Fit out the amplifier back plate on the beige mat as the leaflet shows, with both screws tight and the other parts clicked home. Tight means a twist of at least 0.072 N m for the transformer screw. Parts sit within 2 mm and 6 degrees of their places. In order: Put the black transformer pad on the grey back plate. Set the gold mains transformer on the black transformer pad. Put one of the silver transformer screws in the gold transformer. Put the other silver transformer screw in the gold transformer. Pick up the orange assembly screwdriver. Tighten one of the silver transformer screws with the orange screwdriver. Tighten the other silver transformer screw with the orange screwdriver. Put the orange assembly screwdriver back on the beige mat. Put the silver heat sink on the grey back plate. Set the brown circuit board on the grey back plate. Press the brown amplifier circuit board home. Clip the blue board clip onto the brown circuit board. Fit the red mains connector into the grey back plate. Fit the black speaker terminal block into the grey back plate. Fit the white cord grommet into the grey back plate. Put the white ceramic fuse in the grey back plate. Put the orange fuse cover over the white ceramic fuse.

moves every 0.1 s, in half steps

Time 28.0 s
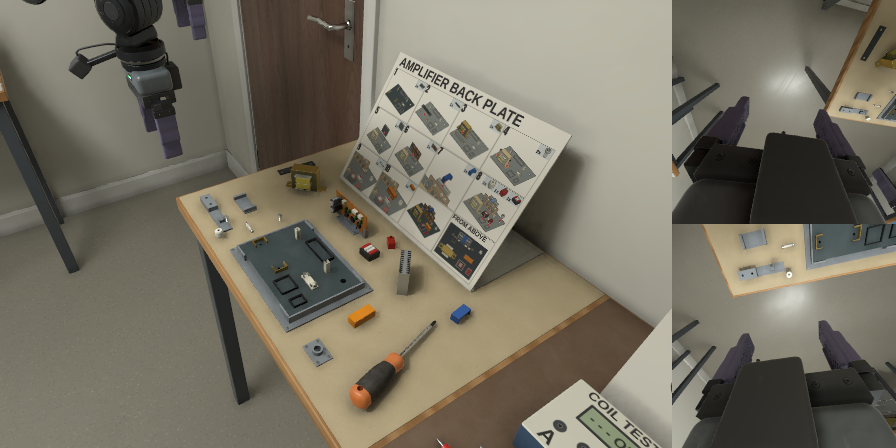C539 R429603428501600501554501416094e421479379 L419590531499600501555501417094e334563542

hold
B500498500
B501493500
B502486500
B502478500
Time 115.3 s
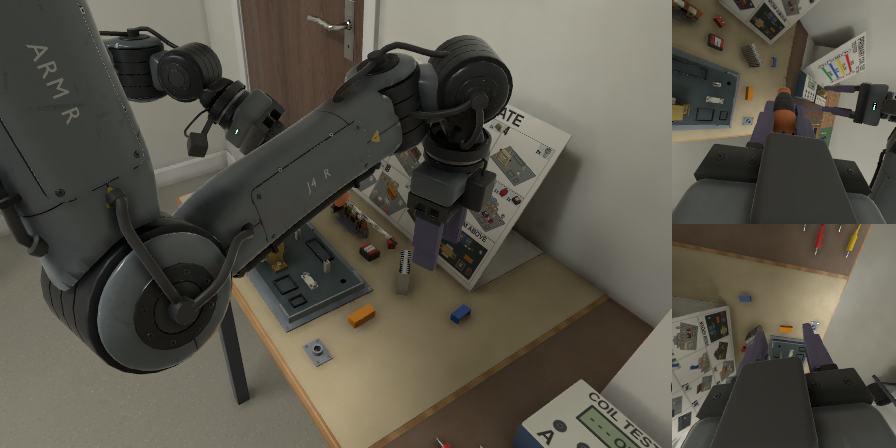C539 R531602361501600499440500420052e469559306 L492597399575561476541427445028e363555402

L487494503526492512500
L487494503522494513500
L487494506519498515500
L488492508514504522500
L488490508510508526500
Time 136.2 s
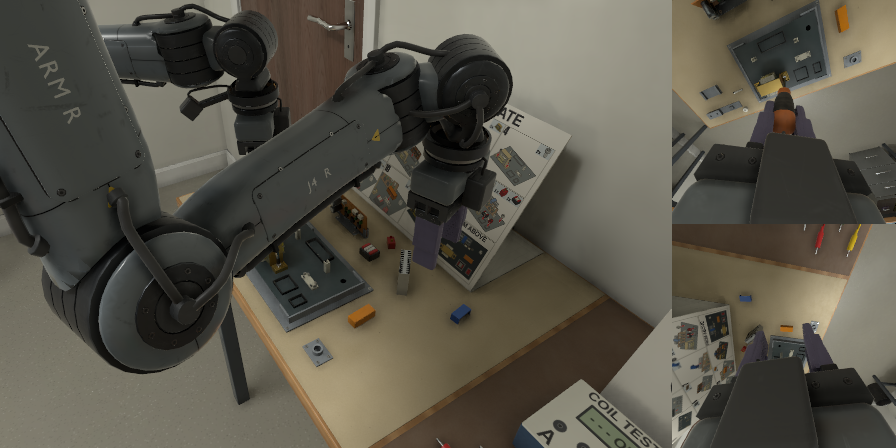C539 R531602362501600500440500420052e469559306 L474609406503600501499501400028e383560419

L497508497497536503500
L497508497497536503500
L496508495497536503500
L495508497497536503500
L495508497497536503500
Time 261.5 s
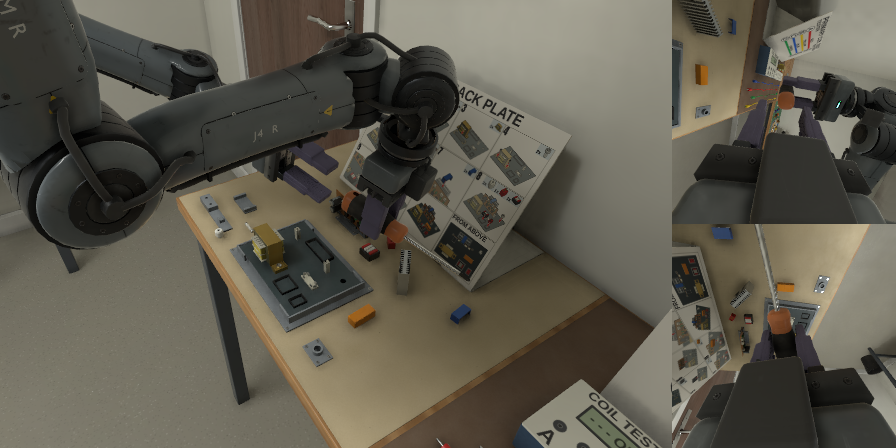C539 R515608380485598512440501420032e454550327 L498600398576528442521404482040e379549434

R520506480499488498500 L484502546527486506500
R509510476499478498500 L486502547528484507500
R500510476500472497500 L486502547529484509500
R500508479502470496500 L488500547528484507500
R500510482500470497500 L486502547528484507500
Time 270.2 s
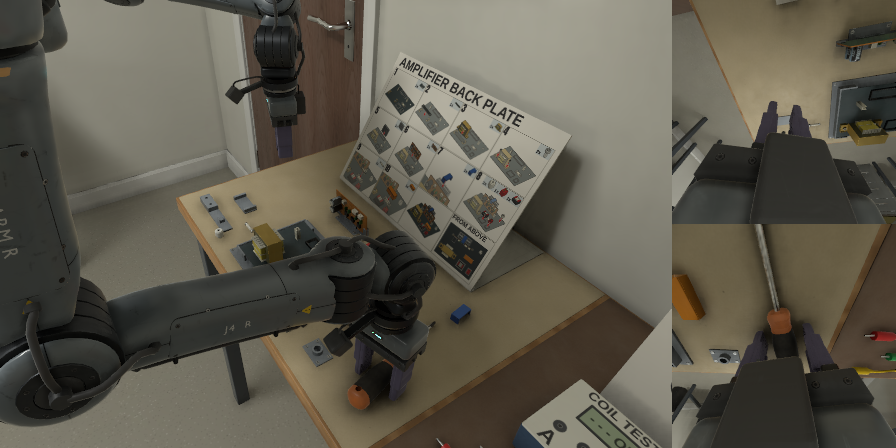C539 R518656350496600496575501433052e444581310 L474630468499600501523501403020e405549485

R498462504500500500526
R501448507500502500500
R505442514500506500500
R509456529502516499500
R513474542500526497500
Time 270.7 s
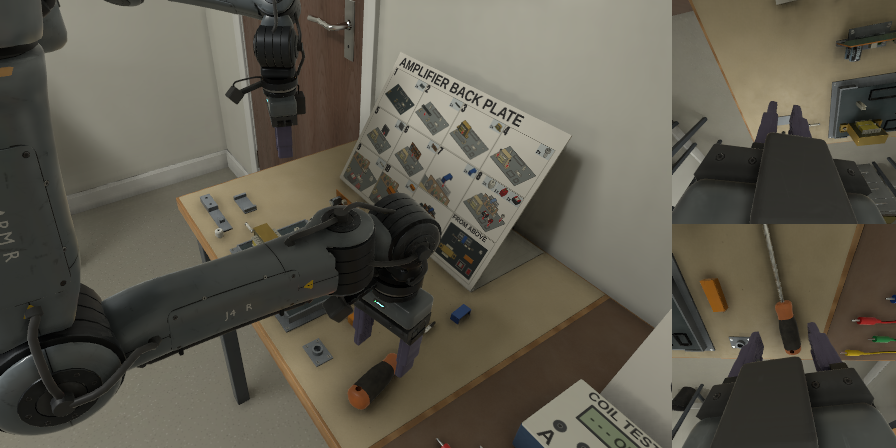C539 R519644354496600497570501429072e446581309 L474630468499600501523501403020e405549485

R514486549500530497500
R516488552502532499500
R515492553502532499500
R513494555502532499500
R515494553500530497500
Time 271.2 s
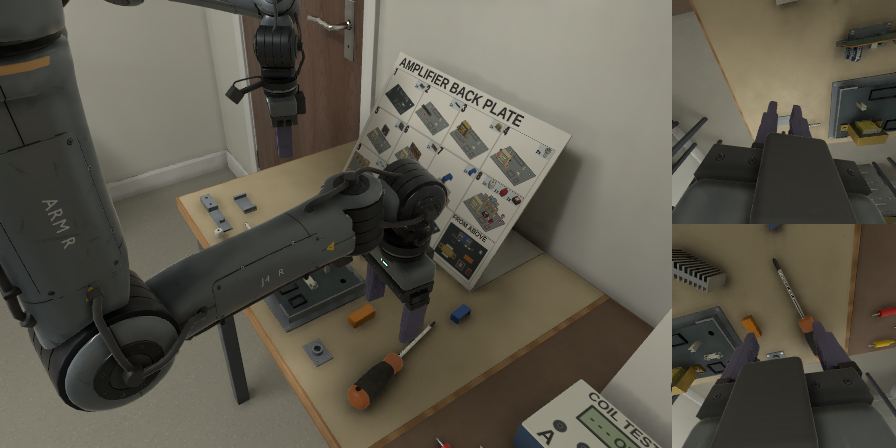C539 R522641368498600499545500411078e455582314 L474630468499600501523501403020e405549485

R516496552500530497500
R516496552502532499500
R513494555502532499500
R513490558502530499500
R513488558500530497500
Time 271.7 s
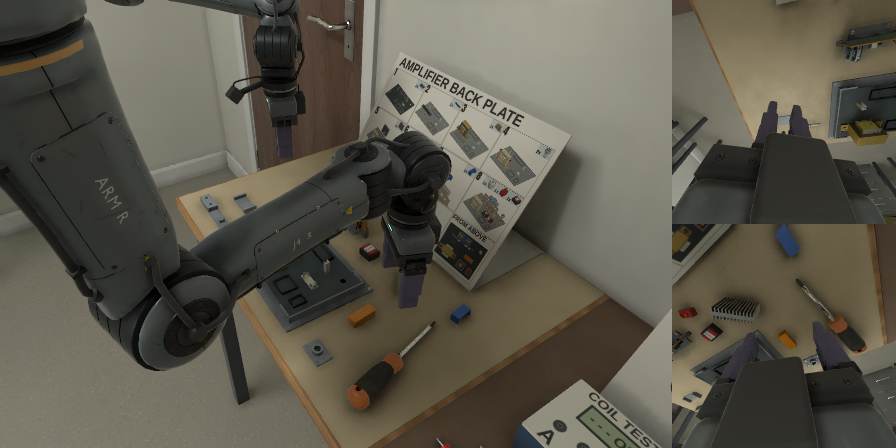C539 R526639384499600500517500401078e464582324 L474630468499600501523501403020e405549485

R513488558500530497500
R515490556502530499500
R514496552502530499500
R510506545500530497500
R505532530500518497500
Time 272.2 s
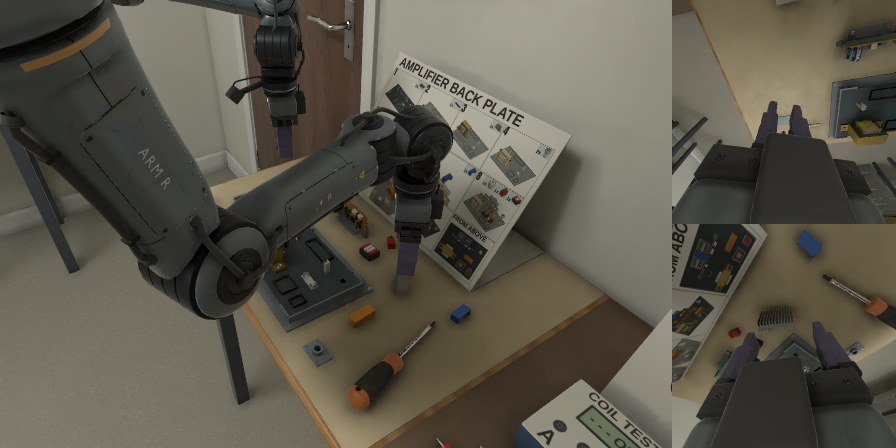C539 R529638398501600500487500401078e471579335 L474630468499600501523501403020e405549485

R502556517502506499500
R500556506
R501542502
R503522500
R502506499500500500500
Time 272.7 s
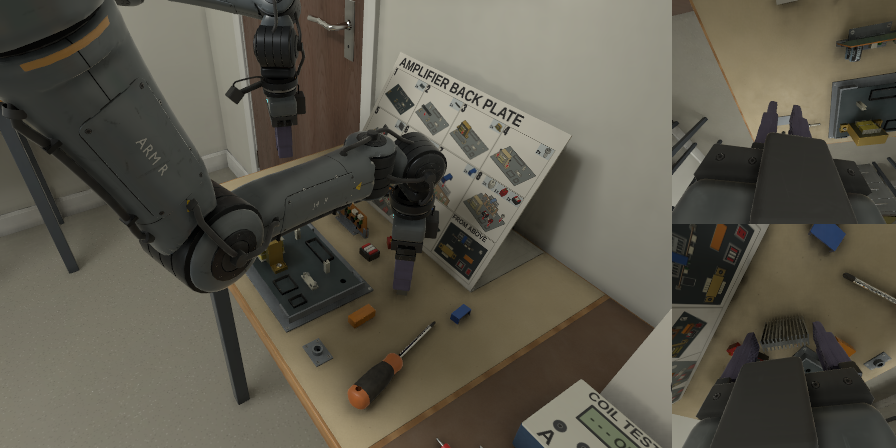C539 R530650401501600500484500401078e469578342 L474630468499600501523501403020e405549485

hold
R500500500
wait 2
R500500497500500500460
R502500496500500500460
R502500496500500500460
hold
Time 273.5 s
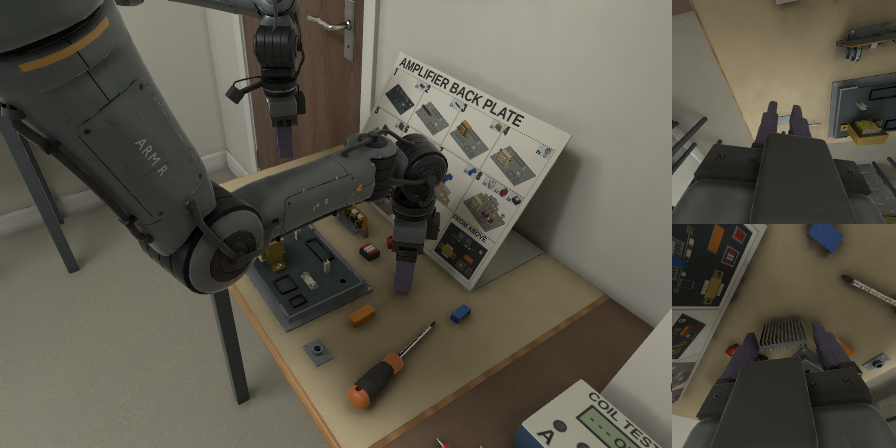C539 R530650400501600500484500401078e469578341 L474630468499600501523501403020e405549485

hold
R500500500500500500460
R500500500500500500490
R500500500500500500490
R500500500500500500490
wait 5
R500486500
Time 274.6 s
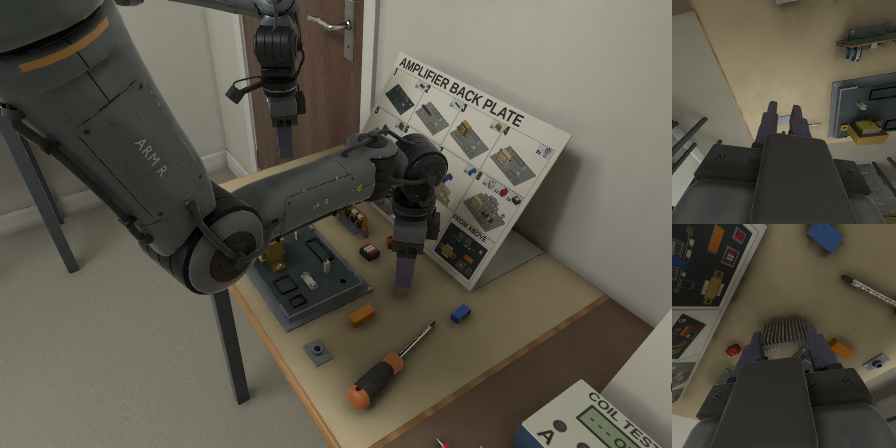C539 R530649400501600500484500401059e469578341 L474630468499600501523501403020e405549485

R500470500
R502456499
R499448498
R487452506500492500500
R474466512500484500500
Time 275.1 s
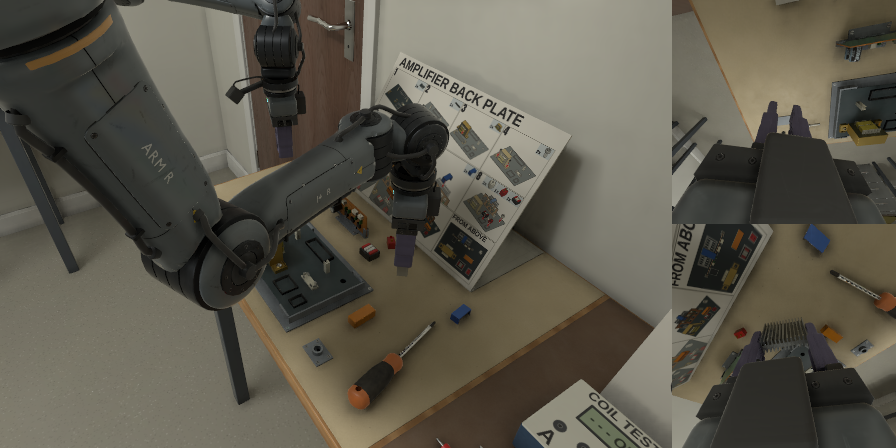C539 R528637401502600501489501401059e471578337 L475630468499600501523501403020e405549485

R459482517498478501500
R449494521498472501500
R446500523501470502500
R445502525501470502500
R446500526500470500500
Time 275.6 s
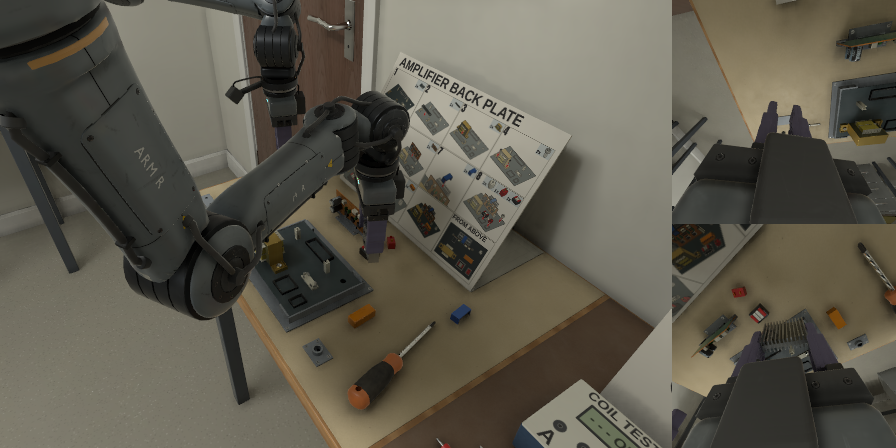C539 R514636407501600501516500401059e467580334 L474630468499600501523501403020e405549485

R447498525500470500500
R449498524500470500500
R449498524500470500500
R447498525501470502500
R446498523501470502500
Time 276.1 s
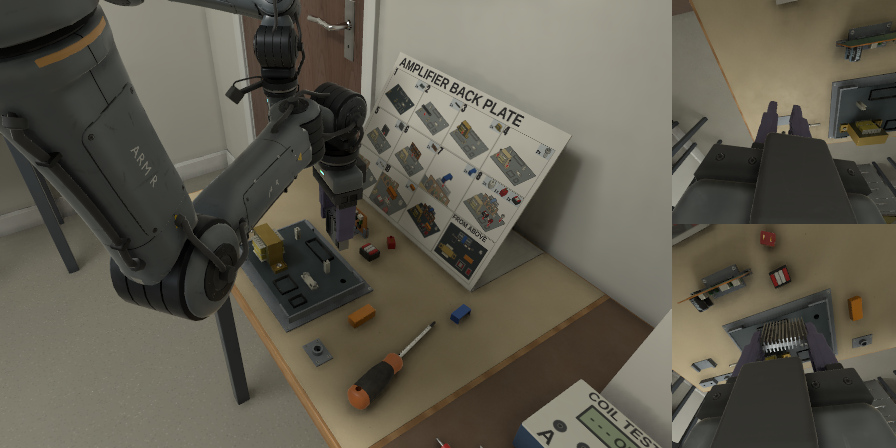C539 R500635414501600501544501410059e464580334 L474630468499600501523501403020e405549485

R452508521500474500500
R464520516500480500500
R478528508
R491530502500496500500
R497518500
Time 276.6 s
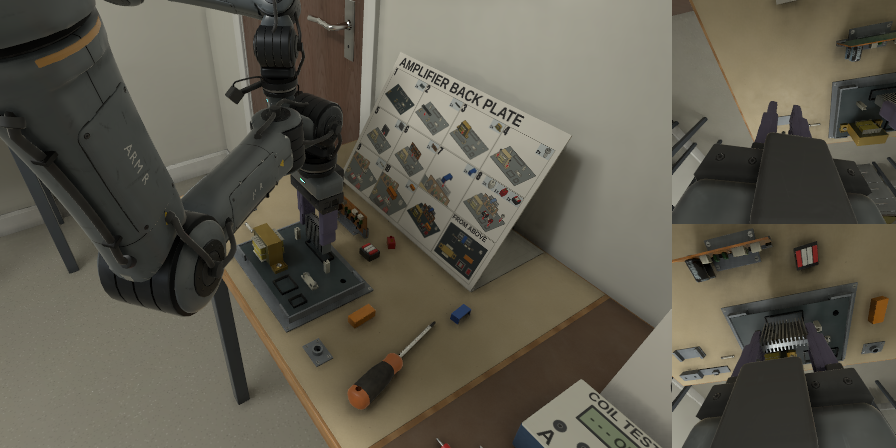C539 R493641416501600501555500416059e461580335 L474630468499600501523501403020e405549485

hold
R500500500
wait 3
R500500500
R500504497
R500506497
R500506500
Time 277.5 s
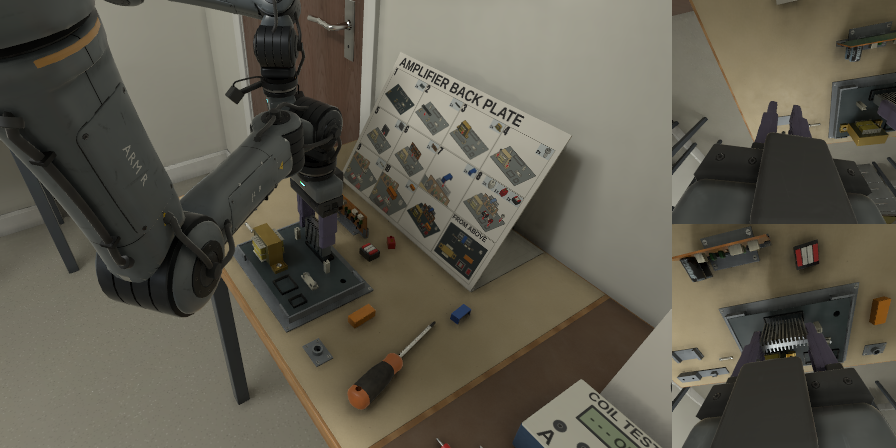C539 R493643416501600501555500416059e460580335 L474630468499600501523501403020e405549485

hold
hold
R500500500
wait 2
R503500500
R506500500
